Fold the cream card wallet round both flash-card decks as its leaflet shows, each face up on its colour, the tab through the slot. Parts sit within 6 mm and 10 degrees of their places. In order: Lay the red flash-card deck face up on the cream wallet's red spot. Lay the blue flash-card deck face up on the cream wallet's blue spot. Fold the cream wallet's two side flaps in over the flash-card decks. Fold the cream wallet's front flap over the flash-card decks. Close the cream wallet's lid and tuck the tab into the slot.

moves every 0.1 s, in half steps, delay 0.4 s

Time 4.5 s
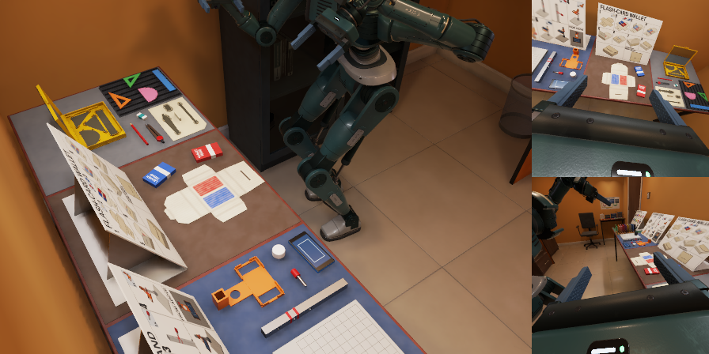C545 R466683630538510408410481461110e497732680 L523663521427553458450500586110e634661534

hold
B501501501
B502504503
B505508506
B507512509
B510516513
B512520515
B514524518
B515527520
B517530523
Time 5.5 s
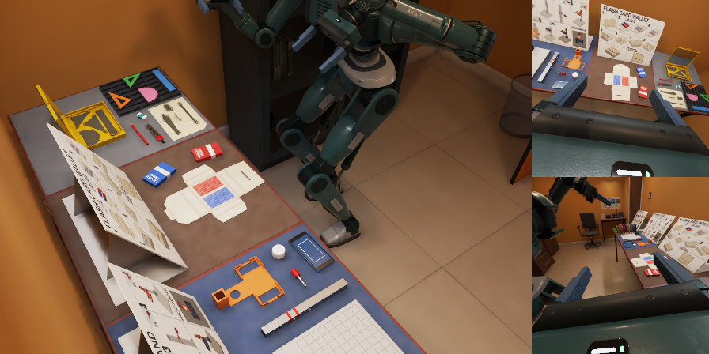C545 R465683625539510409411481460110e496732676 L525663517427553456448500586110e634661531

B518532525
B520535527
B521537528
B521538529
B522539530
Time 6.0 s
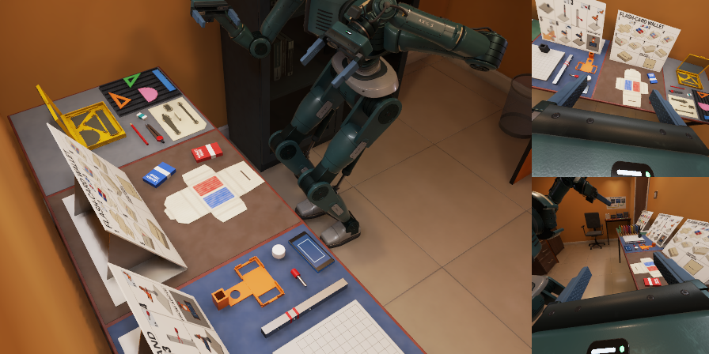C545 R464683604545510411413481454110e491732656 L530663499431553452443500582110e639661521

B523540531
B523540530
B522541530
B522540530
B522539530
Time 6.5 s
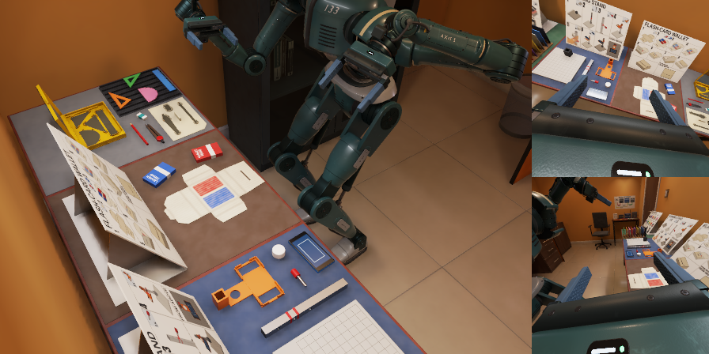C545 R465683571554510417419481445110e486732626 L542663474436553445434500576110e647661507

B521537529
B520535527
B519533525
B517530523
B516528521
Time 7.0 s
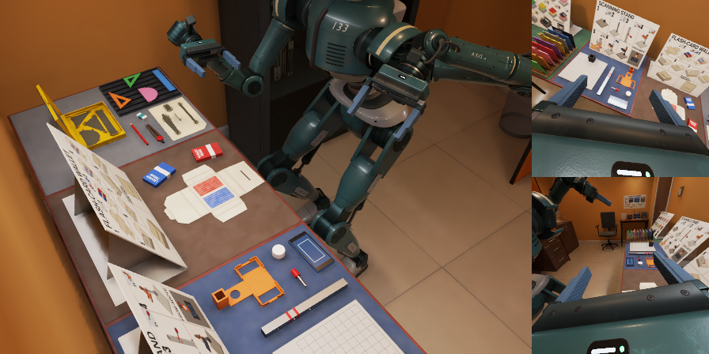C545 R470683532564510424426481435110e484732587 L558663445443553437426500567110e660661490

B514524518
B512520516
B510516513
B508513510
B505509507
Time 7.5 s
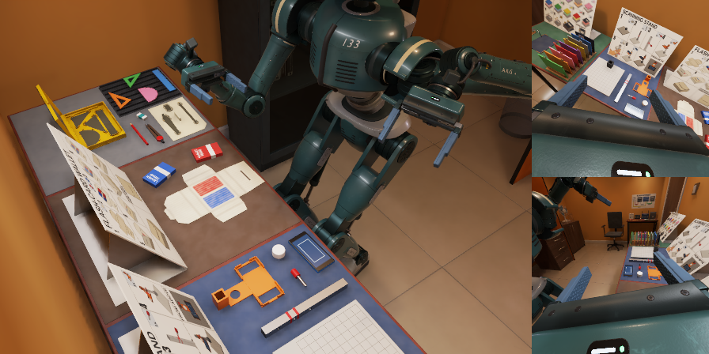C545 R475683507570510429432481430110e485732566 L570663428448553433421500561110e667661482

B502505504
hold
hold
hold
hold
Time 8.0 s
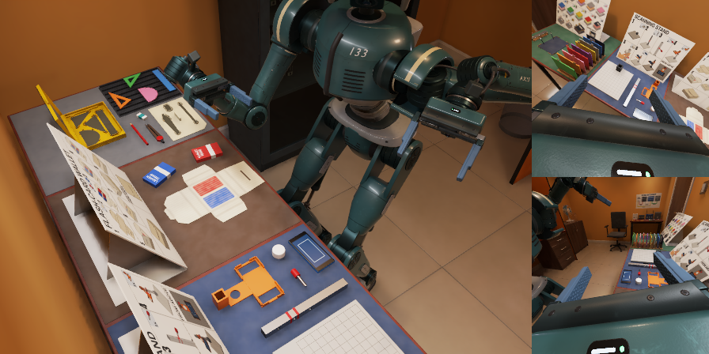C545 R479683494573510432435481427110e487732553 L577663419451553431418500557110e672661477

hold
E492502
E470506
E438513
E403520
E376526
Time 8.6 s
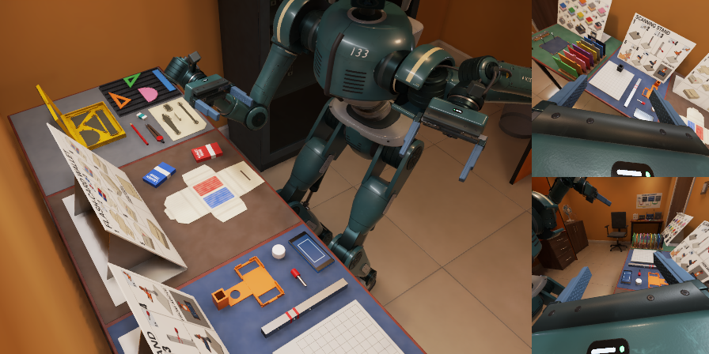C545 R480683494573510433435481427110e487732553 L578663419451553431418500557110e672661477

E361529
E361529
E377526
E405520
E442512
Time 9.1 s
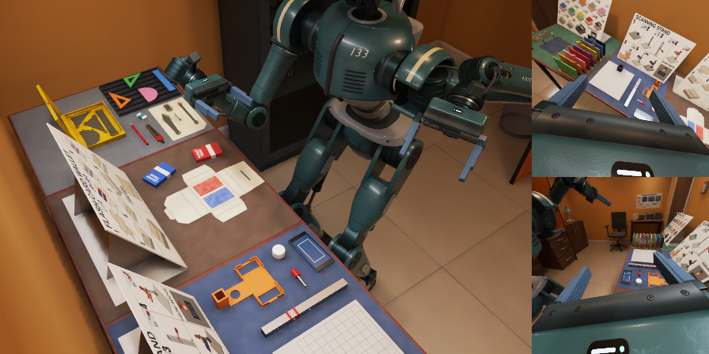C545 R480683494573510433435481427110e487732553 L578663419451553431418500557110e672661477

hold
hold
hold
hold
hold
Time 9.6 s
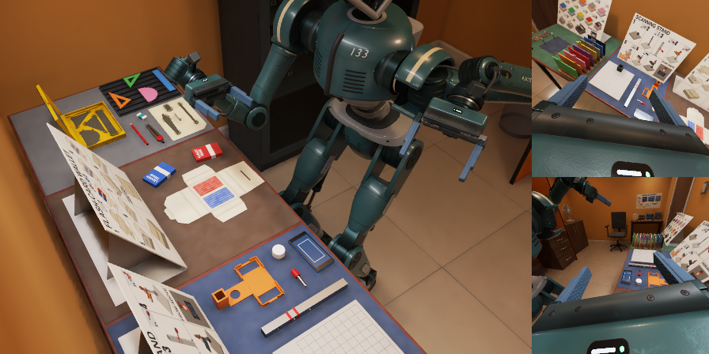C545 R480683494573510433435481427110e487732553 L578663419451553431418500557110e672661477

hold
R482532508512510502500e485512541 L463524485511504504492
R464564517523520506500e472520585 L426548469523510508484
R455582524530524506500e467518609 L403564467528512506500
R458580529529522508500e470510608 L406564477525510502490
R460580535529520508500e472502609 L407566488522508499500
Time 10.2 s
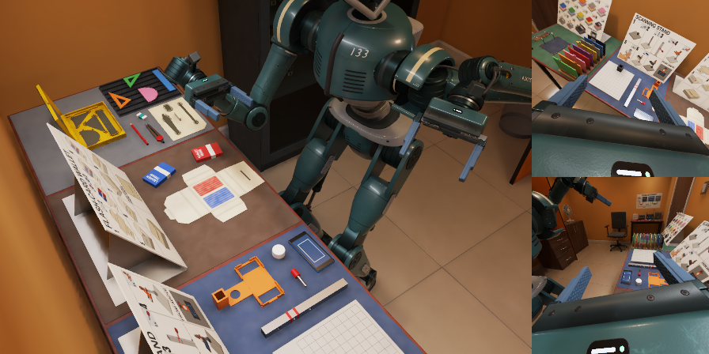C545 R480683494573510432435481427110e487732553 L578663418451553431418499557110e672661477

R461582537530520511500e482498598 L404568495520508499493
R464580542530520511500 L408568503518508496500
R466578547530518511500 L411570511517508493494
R467576552532516511500 L413570518515508493500
R470576555533516514500 L413570524512508491494
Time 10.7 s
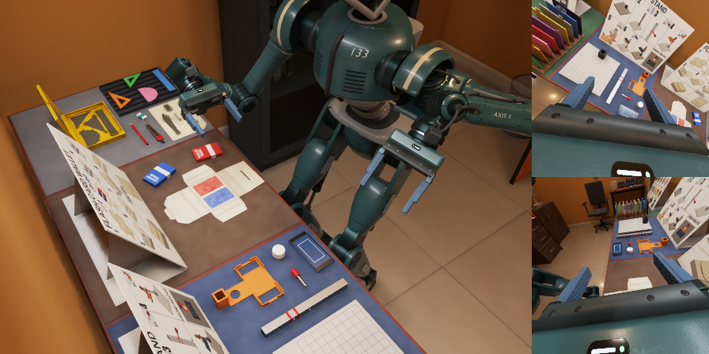C545 R469704501557534425422494438110e479735578 L553680412444565449424483562083e659663451

R472574560533514516500e502488571 L416570534510508491500
R474570565533512516500e498478578 L418570539508508490494
R476568568533510516500 L421568544506510489500
R477564570533508516500 L425568550504510489493e406538483
R480560574533506516500 L430568553502510488500
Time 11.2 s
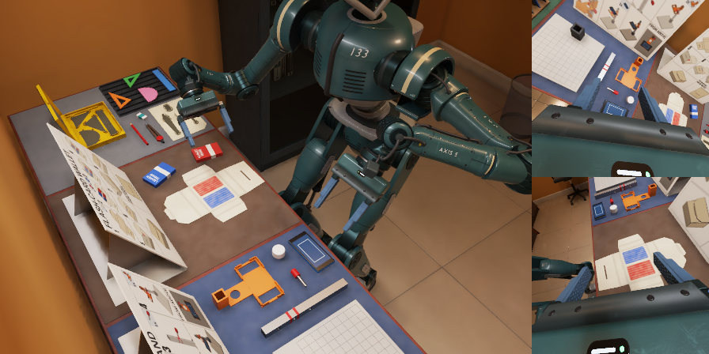C545 R460725514539560431413501451110e479734597 L530699417446575463427479565067e635677431

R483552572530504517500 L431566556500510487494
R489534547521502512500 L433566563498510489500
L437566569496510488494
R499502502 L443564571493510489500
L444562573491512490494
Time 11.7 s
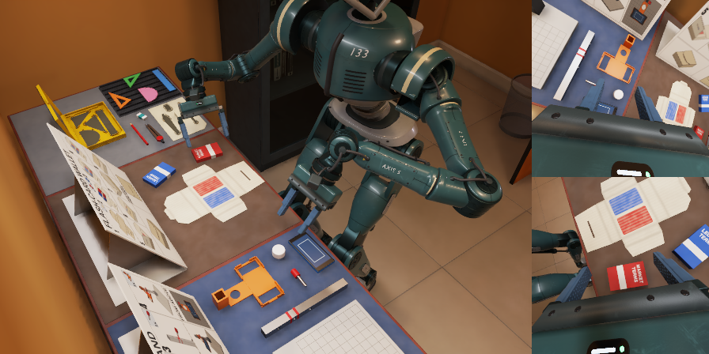C545 R454741532524583449409501458110e480729614 L510716429451582471431484571050e610689425

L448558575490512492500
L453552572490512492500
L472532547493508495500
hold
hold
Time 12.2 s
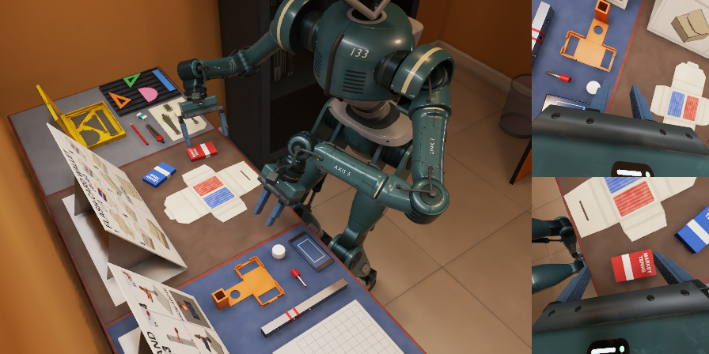C545 R453744536520587455409500459110e480727618 L494733447457585470437495578036e586698429

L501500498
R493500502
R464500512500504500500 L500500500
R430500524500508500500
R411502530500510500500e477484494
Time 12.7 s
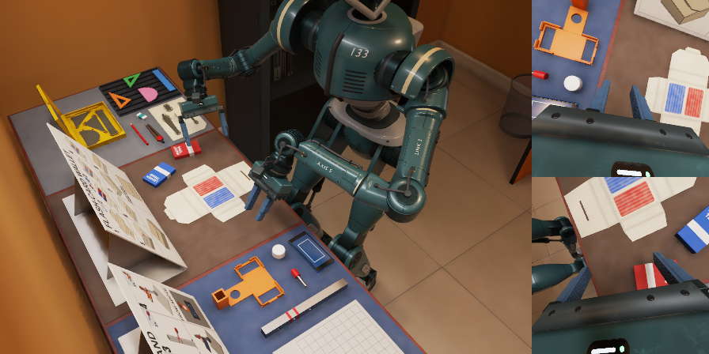C545 R453744536521587455409500459110e480727618 L489739456457585469441500581036e576702433

R413500528500508500500e476486491
R447500517500506500500
R480500508
hold
hold
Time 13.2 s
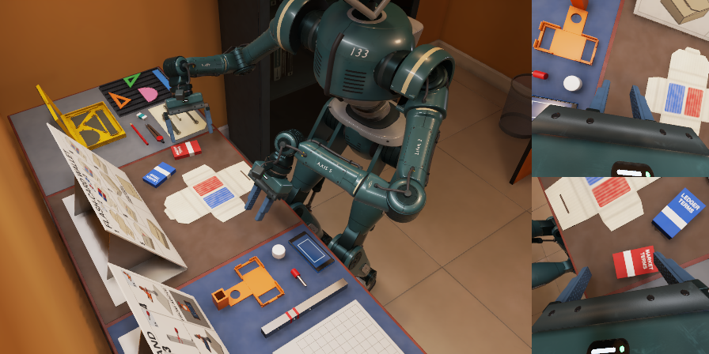C545 R439744541518587453407500463110e477725618 L489739456457585469441500581036e576702433

hold
R502516488500498500500
R502530477
R503536473500498500500
R503534480
R505532485
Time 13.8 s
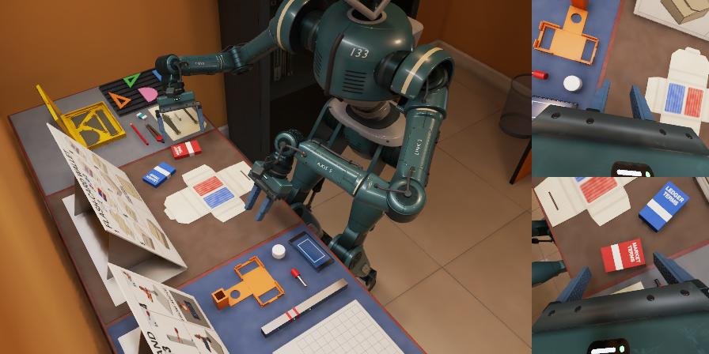C545 R434744543518587453406500465110e475723617 L489739456457585469441500581036e576702433

R504528489
R502518494
hold
hold
R500500500500500500470
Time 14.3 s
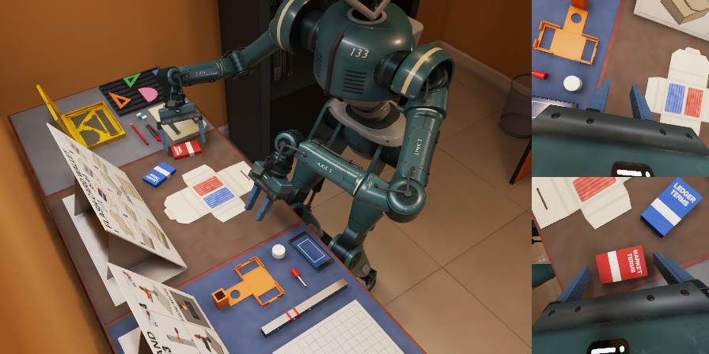C545 R435753537518586453407500464110e476726614 L489739456457585469441500581036e576702433

hold
hold
hold
hold
hold
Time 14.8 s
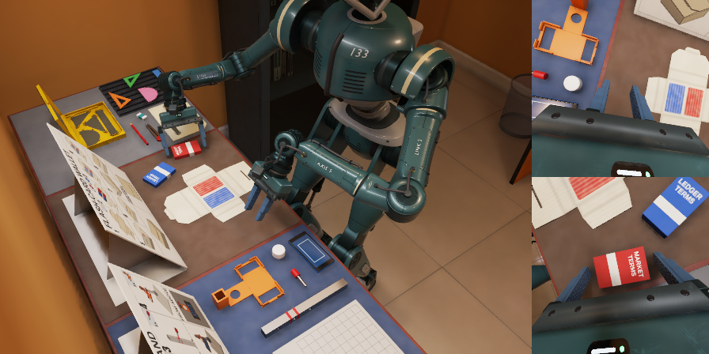C545 R435755537518586453407500464106e476727614 L489739456457585469441500581036e576702433

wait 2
R501472498
R504446495500498500500e486490493
R512444479500494500500e481492481
R524466458500490500500e482500466
R536486434500486500500e483508452
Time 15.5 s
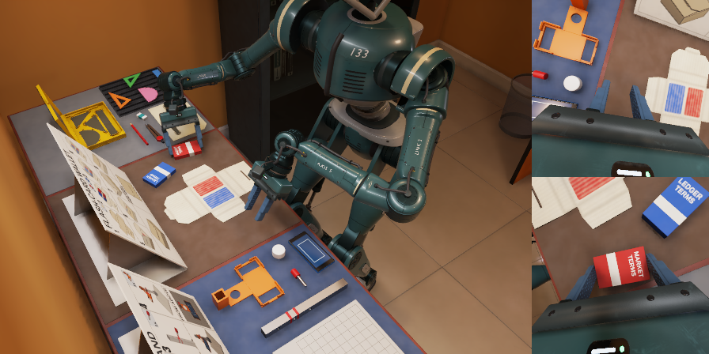C545 R435755537518587453407500464086e476727614 L489739456457585469441500581036e576702433

R544498418500484500500e487512440
R549506411498482499500e490512433
R549506411498482499500e493512432
R546508419500484500500e496510435
R542510426500486500500e498508440
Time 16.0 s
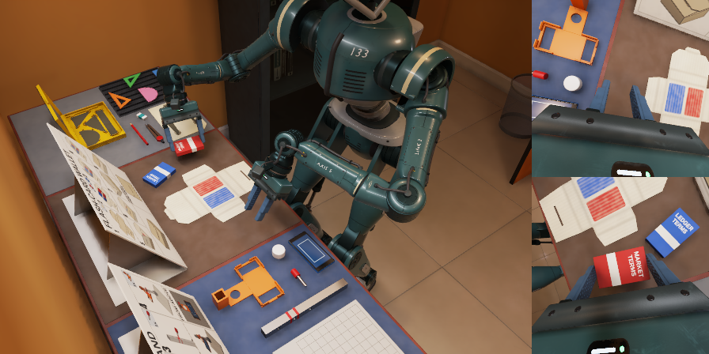C545 R441745526522587455410500456086e472726604 L489739456457585469441500580036e576702433

R536512434499490502500e504508448
R530512445499492502500e507508458
R518508466
hold
hold
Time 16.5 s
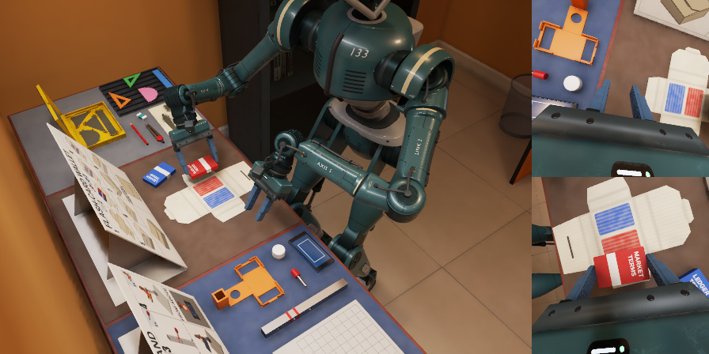C545 R452747507528587459417501445086e470728590 L489739456457585469441500581036e576702433

hold
hold
R501510496
R500518494500498500500
R500522494
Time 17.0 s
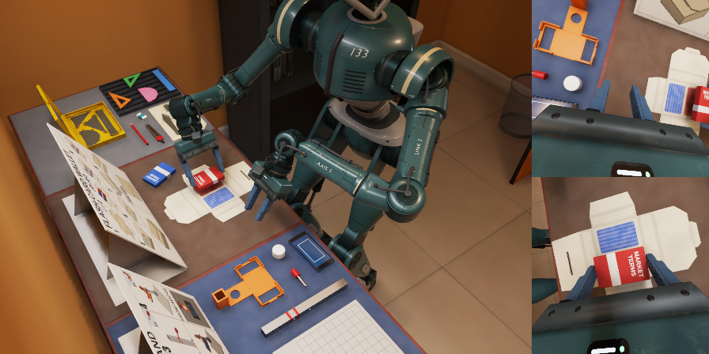C545 R456749499529587459419500442086e471729584 L489739456457585469441500581036e576702433

R499520497
R502516501
R502510501
hold
hold
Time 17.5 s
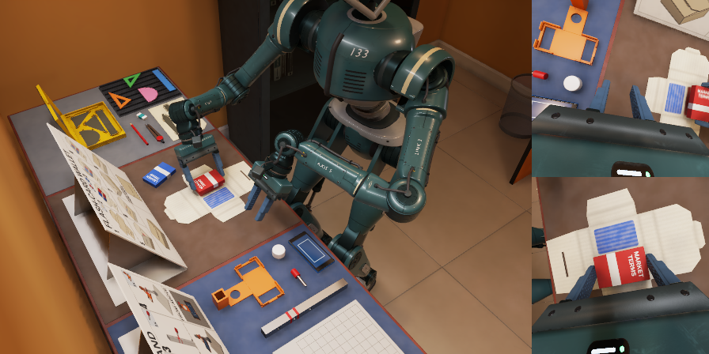C545 R456753498529587460419500441086e472730584 L489739456457585469441500581036e576702433

hold
R498498499500500500514
hold
R500500500
hold
R499486502
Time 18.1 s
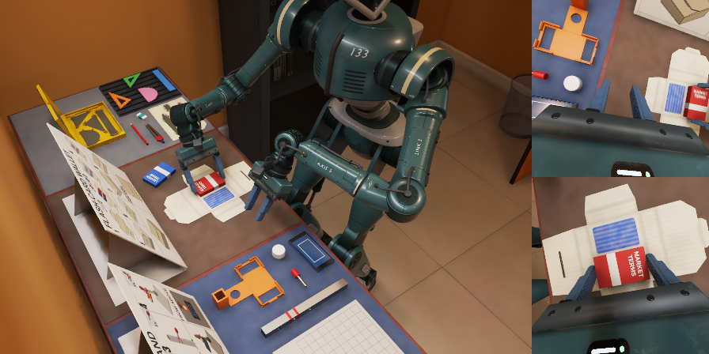C545 R456755498529587460419500441086e472730584 L489739456457585469441500581036e576702433

R496462501
R476452508500496500500
R446464519500488500500
R421482531501482498505e467466492
R408490537501480498500e464460489
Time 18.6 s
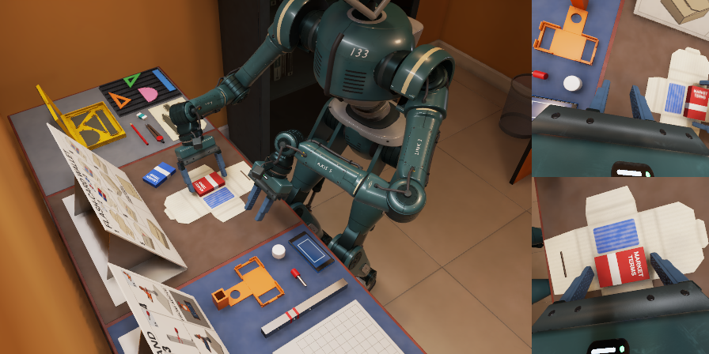C545 R456752498529587460419500441100e472730584 L489739456457585469441500581036e576702433

R404494538500478500500e456448493
R401496539499478502500e451438493
R401496539499478502505
R399496540502478501500
R423498530502484501500
